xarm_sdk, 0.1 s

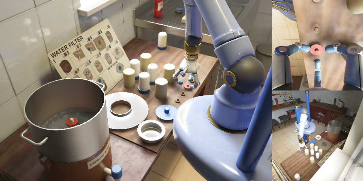R 379 -244 31, 0 0 -100, 96 -29 0, 46, tips 0 -31 133, 26 16 132, -27 16 132. Base. Camera -144 671 805, 54 -57 -62, -73 -68 -1
arm.set_servo_cartesian([378.5, -244.3, 31.4, -179.8, 0.1, 73.0])
arm.set_gripper_position(275)
arm.move_thumb(0.0, -31.1, 132.6)
arm.move_index(26.5, 15.7, 132.4)
arm.move_middle(-26.9, 15.7, 132.4)
base.move(0.0, 0.0, 0.0)

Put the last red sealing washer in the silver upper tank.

arm.set_servo_cartesian([378.0, -243.6, 24.2, -180.0, 0.1, 73.0])
arm.set_gripper_position(278)
arm.move_thumb(0.0, -31.2, 132.6)
arm.move_index(26.5, 15.7, 132.3)
arm.move_middle(-27.4, 16.4, 132.3)
base.move(0.0, 0.1, 0.0)
